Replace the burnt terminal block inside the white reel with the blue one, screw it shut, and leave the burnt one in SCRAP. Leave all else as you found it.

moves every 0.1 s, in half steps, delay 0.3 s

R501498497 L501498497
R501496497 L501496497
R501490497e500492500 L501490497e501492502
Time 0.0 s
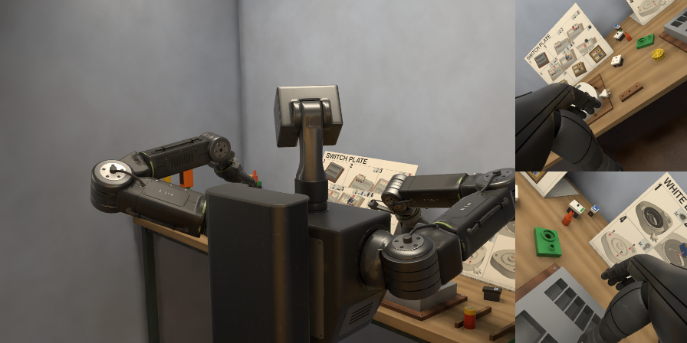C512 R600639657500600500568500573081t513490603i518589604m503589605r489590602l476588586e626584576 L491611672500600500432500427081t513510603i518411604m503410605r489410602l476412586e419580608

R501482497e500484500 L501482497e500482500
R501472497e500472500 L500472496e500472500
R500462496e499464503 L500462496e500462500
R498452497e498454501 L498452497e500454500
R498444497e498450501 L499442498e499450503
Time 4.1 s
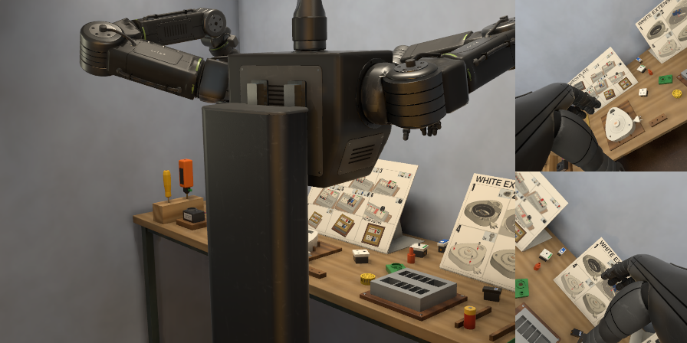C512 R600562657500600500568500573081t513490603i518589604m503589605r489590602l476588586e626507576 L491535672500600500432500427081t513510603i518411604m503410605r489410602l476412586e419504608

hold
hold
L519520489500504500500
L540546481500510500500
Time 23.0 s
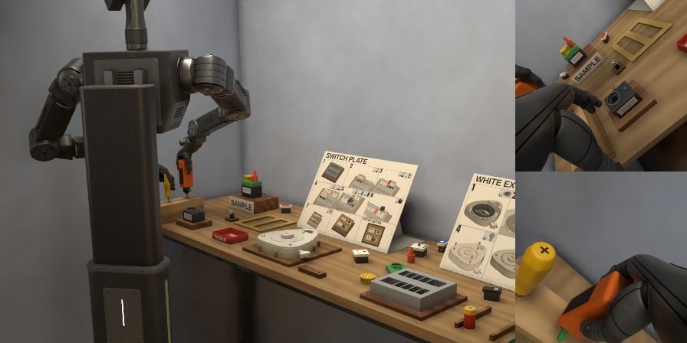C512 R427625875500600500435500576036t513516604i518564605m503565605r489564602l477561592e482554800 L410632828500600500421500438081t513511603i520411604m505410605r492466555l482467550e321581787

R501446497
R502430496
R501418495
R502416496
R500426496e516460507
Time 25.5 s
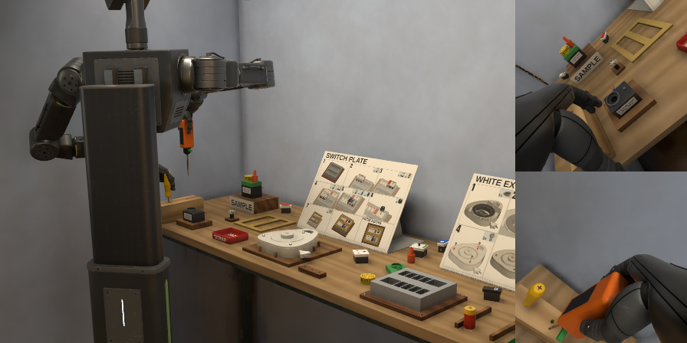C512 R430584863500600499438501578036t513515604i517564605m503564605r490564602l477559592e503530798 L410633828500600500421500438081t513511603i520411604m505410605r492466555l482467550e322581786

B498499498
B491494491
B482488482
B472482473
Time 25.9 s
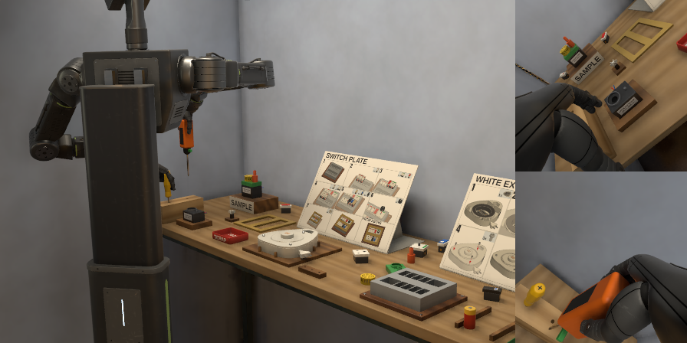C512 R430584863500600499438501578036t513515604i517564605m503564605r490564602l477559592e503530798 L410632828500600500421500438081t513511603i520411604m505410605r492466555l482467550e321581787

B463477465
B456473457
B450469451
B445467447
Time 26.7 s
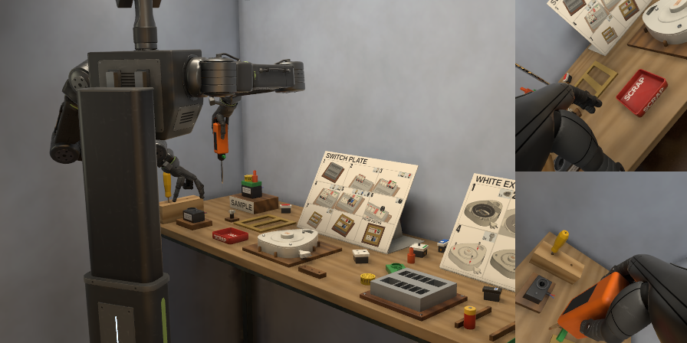C512 R465584826500600499453501588036t513515604i517564605m503564605r490564602l477559592e524530748 L438633795500600500411500454081t513511603i520411604m505410605r492466555l482467550e344581771

B451470452
B458474458
B465478466
B474483475
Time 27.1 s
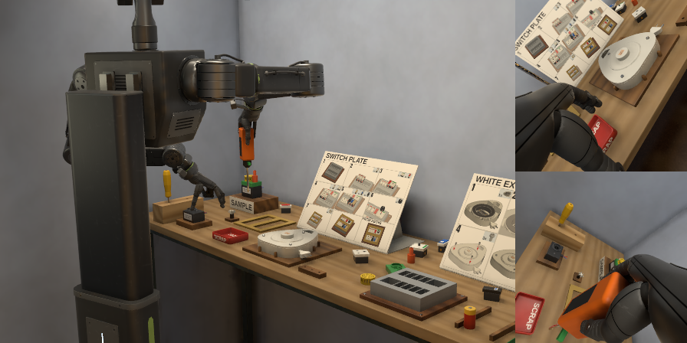C512 R491584784500600499470501595036t513515604i517564605m503564605r490564602l477559592e534530703 L459632758500600500404500471081t513511603i520411604m505410605r492466555l482467550e360581754

B484490484
B493496493
hold
hold
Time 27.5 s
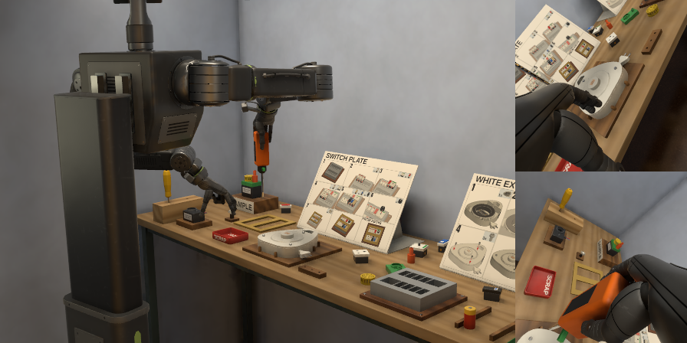C512 R502584761500600499479501598036t512515604i517564605m503564605r490564602l477559592e537530673 L468632738500600501402500480081t513511603i520411604m505410605r492466555l482467550e370581742

hold
hold
hold
Rt502533488r500496500
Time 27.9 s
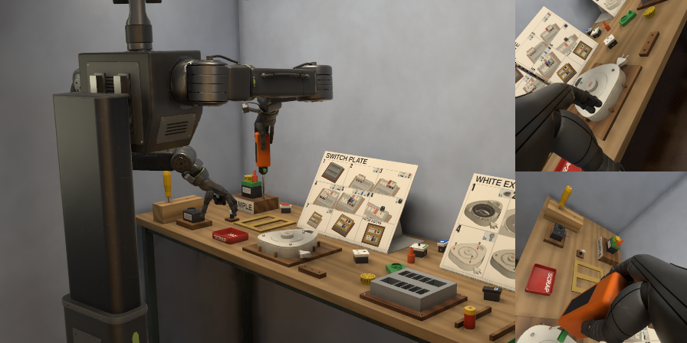C512 R502584761500600499479501598036t512515604i517564605m503564605r490564602l477559592e537530670 L468633738500600500402500480081t513511603i520411604m505410605r492466555l482467550e371581741

hold
hold
R497518499
R498538497
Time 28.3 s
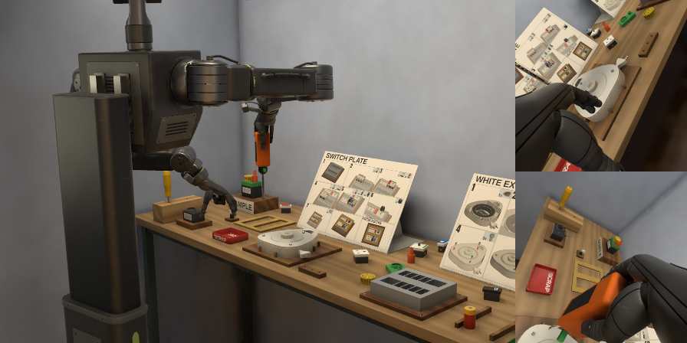C512 R502584760500600499479501598036t512515604i517564605m503564605r489565602l477559592e537530670 L468632738500600500402500480081t513511603i520411604m505410605r492466555l482467550e370581741

R495566496
R495584496t503533488r500494499
R495594496
R495592496e484550508
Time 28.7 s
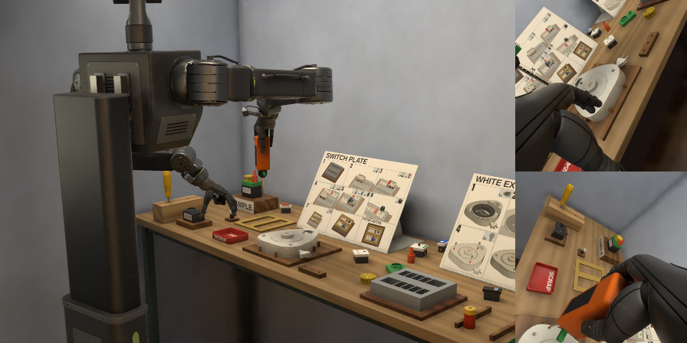C512 R502588760500600499479501598036t512515604i517564605m504564605r489565602l477559592e537532670 L468633738500600500402500480081t513511603i520411604m505410605r492466555l482467550e370581741

R496576498502502499500e485538507
R496556498e486528508
R498532497
hold
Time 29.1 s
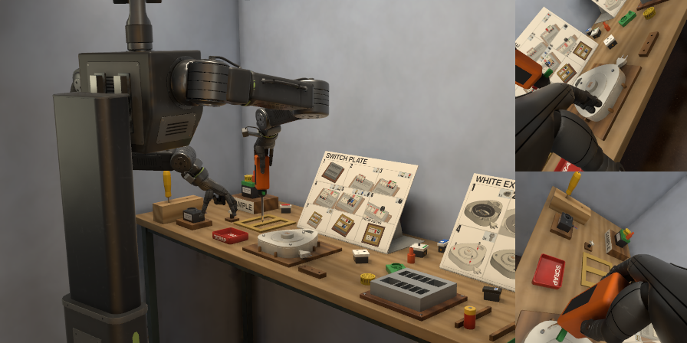C512 R501602760500600499479501598036t513515604i517564605m504564605r489564602l477559592e535540671 L468632738500600500402500480081t513511603i520411604m505410605r492466555l482467550e370581741

hold
hold
R502504496
R505512497
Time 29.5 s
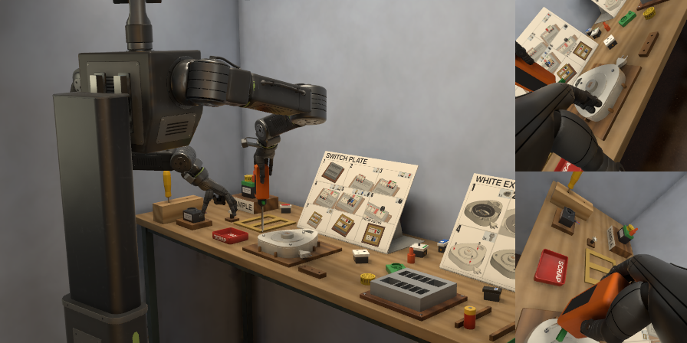C512 R501610761500600499480501598036t513515604i517564605m504564605r489564602l477559592e533544672 L468632738500600500402500480081t513511603i520411604m505410605r492466555l482467550e370581741

R503516498
R502514499
R501508497
R501504497
R498502497
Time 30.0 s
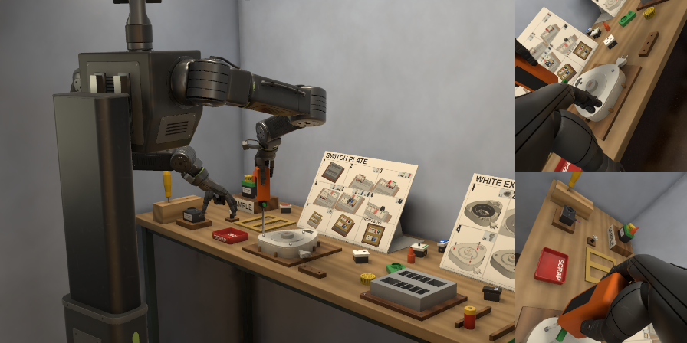C512 R502612761500600499480501598036t513515604i517564605m504564605r489564602l477559592e533545672 L468633738500600500402500480081t513511603i520411604m505410605r492466555l482467550e370581741

hold
R497504495
R501504495
R502506496
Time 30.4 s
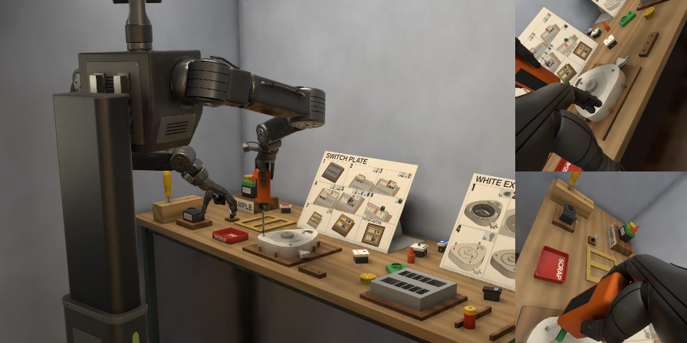C512 R502614761500600499480501598036t513515604i517564605m504564605r489564602l477559592e533546672 L468632738500600500402500480081t513511603i520411604m505410605r492466555l482467550e370581741

R501508497
R499512498
hold
R501514497
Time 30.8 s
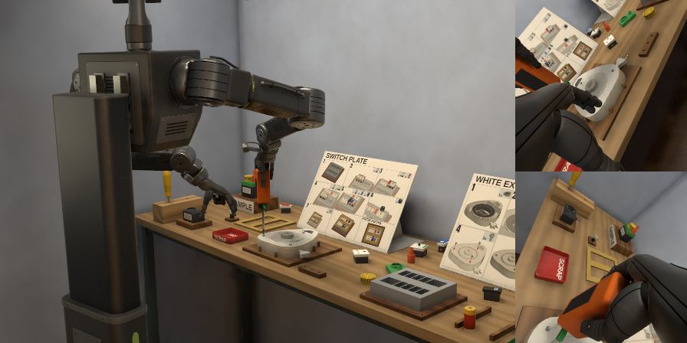C512 R502614761500600500480500598036t513515604i517564605m504564605r489564602l477559592e533546672 L468632738500600500402500480081t513511603i520411604m505410605r492466555l482467550e371581741

hold
hold
hold
hold
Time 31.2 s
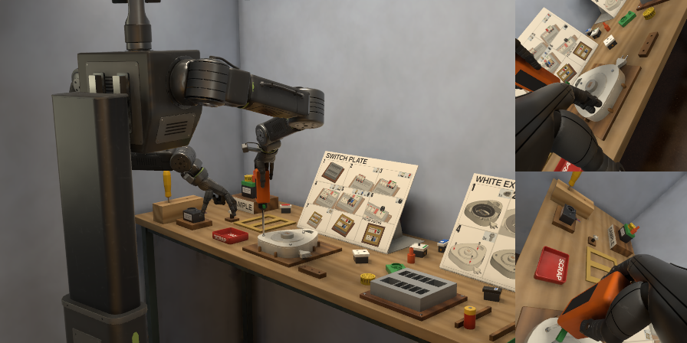C512 R501614761500600500480500598036t513515604i517564605m504564605r489563602l477559592e532547672 L468632738500600500402500480081t513511603i520411604m505410605r492466555l482467550e371581741

hold
hold
hold
hold
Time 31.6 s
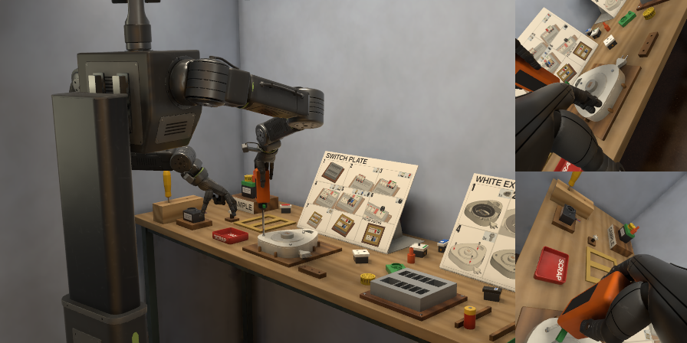C512 R501614761500600500480500598036t513515604i517564605m504564605r489563602l477559592e532547672 L468632738500600500402500480081t513511603i520411604m505410605r492466555l482467550e371581741

hold
hold
hold
hold
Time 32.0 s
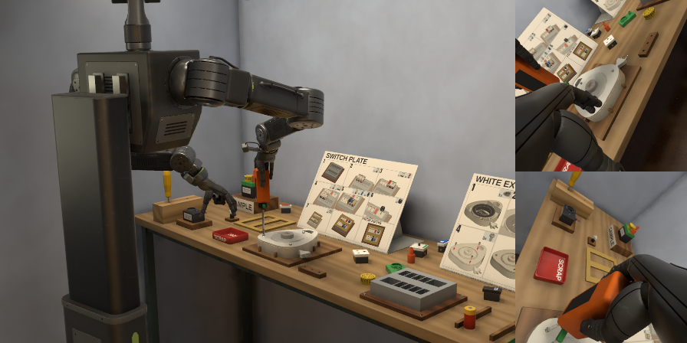C512 R501614761500600500480500598036t513515604i517564605m504564605r489563602l477559592e532547672 L468632738500600500402500480081t513511603i520411604m505410605r492466555l482467550e371581741

R501514495
hold
hold
hold
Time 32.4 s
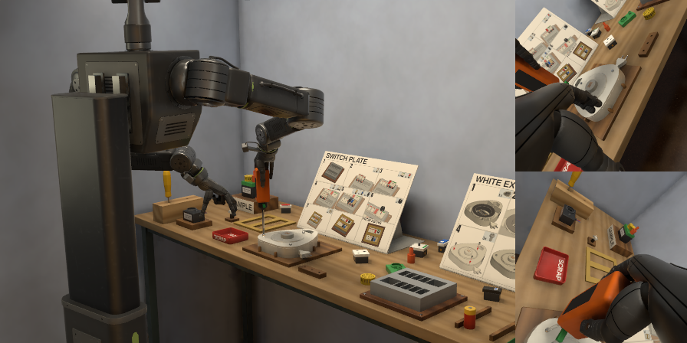C512 R501613761500600500480500598036t513515604i517564605m504564605r489563602l477559592e532546672 L468632738500600500402500480081t513511603i520411604m505410605r492466555l482467550e371581741

hold
hold
R502516496
hold
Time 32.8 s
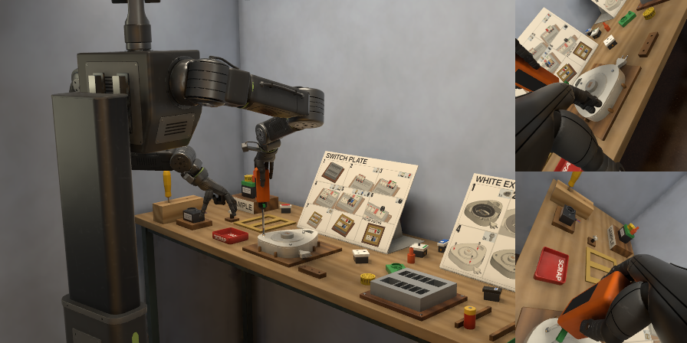C512 R501613761500600500480500598036t513515604i517564605m504564605r489563602l477559592e532546672 L468632738500600500402500480081t513511603i520411604m505410605r492466555l482467550e371581741

R502516496
R502514496
hold
hold
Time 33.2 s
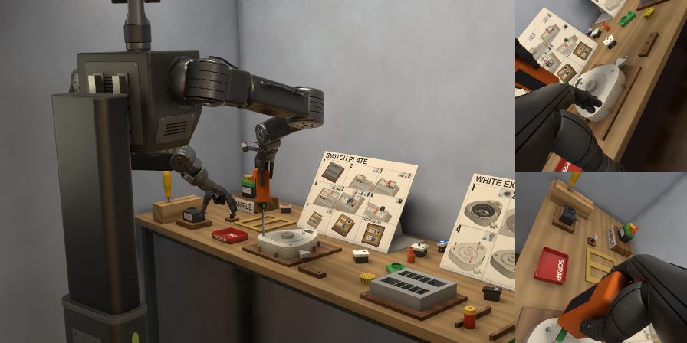C512 R501613761500600500480500598036t513515604i517564605m504564605r489563602l477559592e532546672 L468632738500600500402500480081t513511603i520411604m505410605r492466555l482467550e371581741

hold
hold
hold
hold
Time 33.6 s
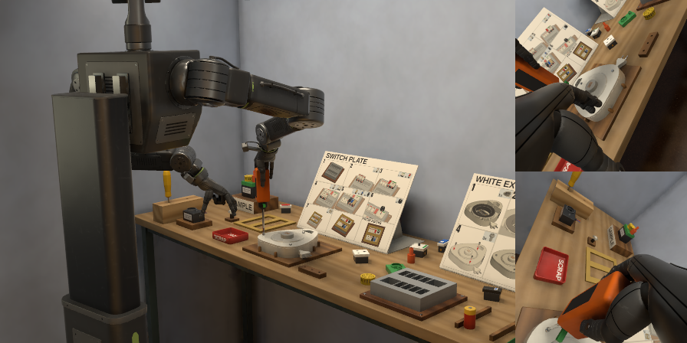C512 R501613761500600500480500598036t513515604i517564605m504564605r489563602l477559592e532546672 L468632738500600500402500480081t513511603i520411604m505410605r492466555l482467550e371581741

hold
hold
hold
hold
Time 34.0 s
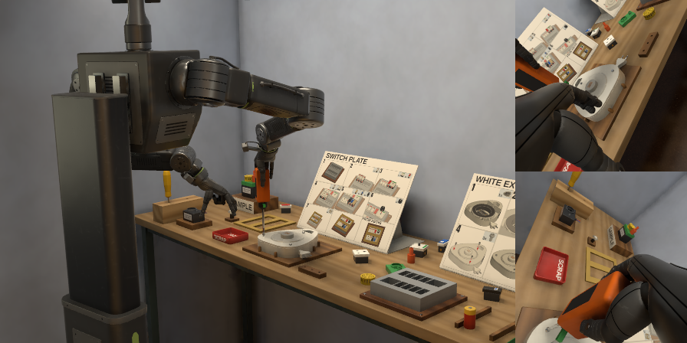C512 R501613761500600500480500598036t513515604i517564605m504564605r489563602l477559592e532546672 L468632738500600500402500480081t513511603i520411604m505410605r492466555l482467550e371581741

hold
hold
hold
hold
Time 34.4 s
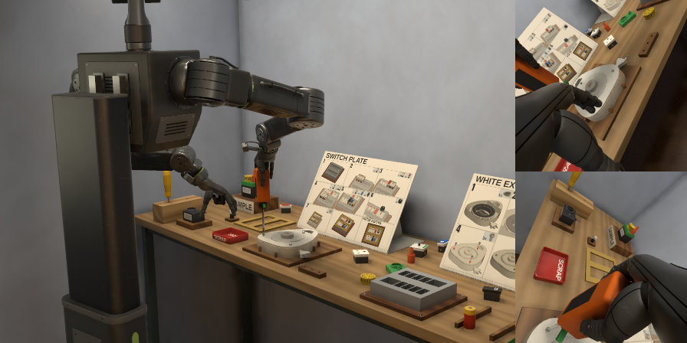C512 R501613761500600500480500598036t513515604i517564605m504564605r489563602l477559592e532546672 L468632738500600500402500480081t513511603i520411604m505410605r492466555l482467550e371581741

R501504495
R501494495
R502484496
R502474496
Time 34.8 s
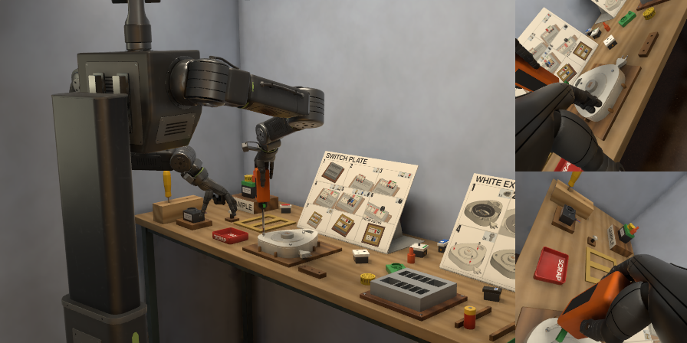C512 R501613761500600500480500598036t513515604i517564605m504564605r489563602l477559592e532546672 L468632738500600500402500480081t513511603i520411604m505410605r492466555l482467550e371581741

R504466491
R510466478
R527478456e531480465
R546490437
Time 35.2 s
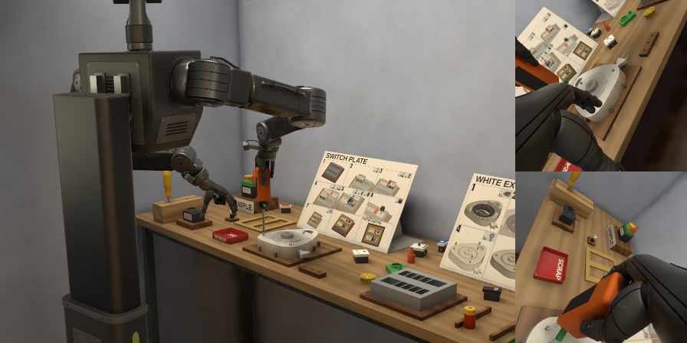C512 R502612761500600499480501598036t513515604i517564605m504564605r489563602l477559592e533545671 L468633738500600500402500480081t513511603i520411604m505410605r492466555l482467550e371581741

R562498421500502500500
R570502411
R569502412499502498500
R561502419
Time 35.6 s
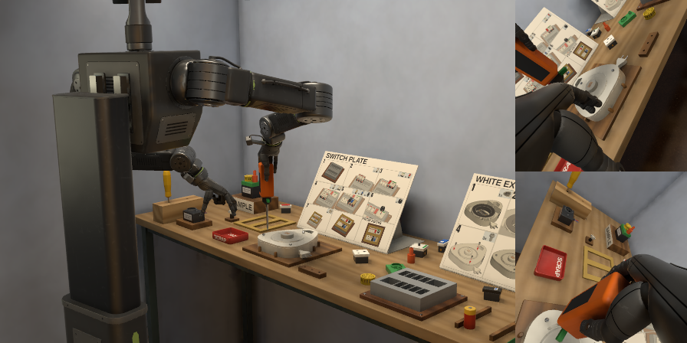C512 R505608757500600500480500598036t513515604i517564605m504564605r489563602l477559592e538542666 L467632738500600500402500480081t513511603i520411604m505410605r492466555l482467550e370581741

R545506436
R530512456e512496462
R515510475t503534488i500480495r501495499e506498483
R505504490e501500495
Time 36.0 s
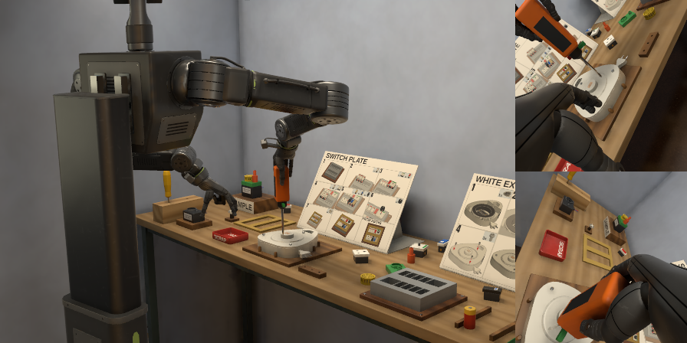C512 R518608741501600500481500598036t513515604i517564605m504564605r489563602l477559592e545541651 L468632738500600500402500480081t513511603i520411604m505410605r492466555l482467550e370581741

Re500500500
R499498498
hold
hold
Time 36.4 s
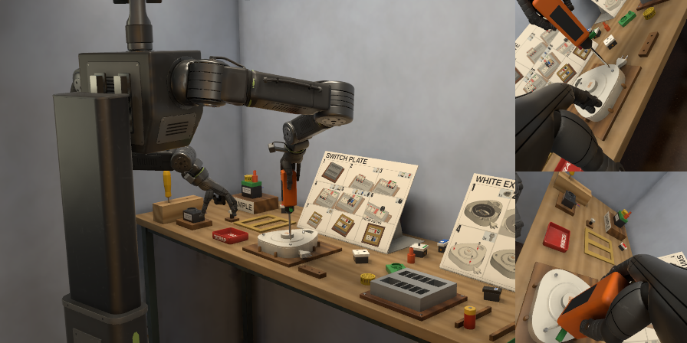C512 R522610735501600500481501598036t514515604i517564605m504564605r489563602l477559592e547541646 L468632738500600500402500480081t513511603i520411604m505410605r492466555l482467550e370581741

hold
hold
R497498499502500499500
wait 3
R497504495
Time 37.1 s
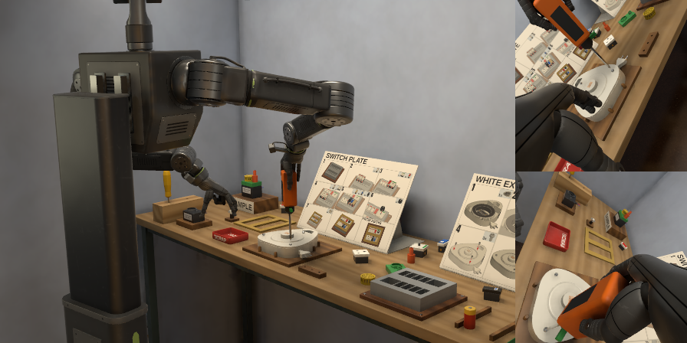C512 R522610735501600499481501598036t514515604i517564605m504564605r489563602l477559592e547541646 L468632738500600500402500480081t513511603i520411604m505410605r492466555l482467550e370581741

R497510495
R497514495
R498512497
R499510498
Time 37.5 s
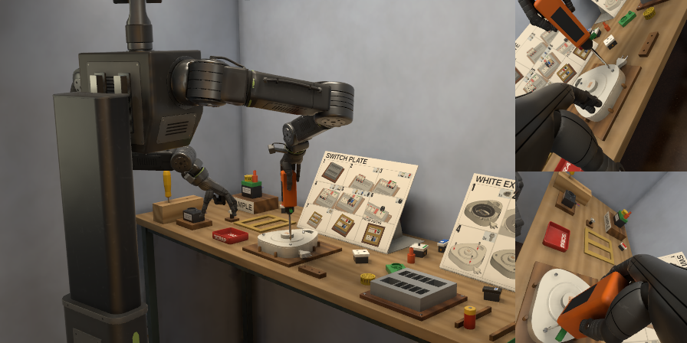C512 R522611735501600500481500598036t514515604i517564605m504564605r489563602l477559592e547541646 L468632738500600500402500480081t513511603i520411604m505410605r492466555l482467550e370581741

hold
R497502499
R496502498
Rt501534488
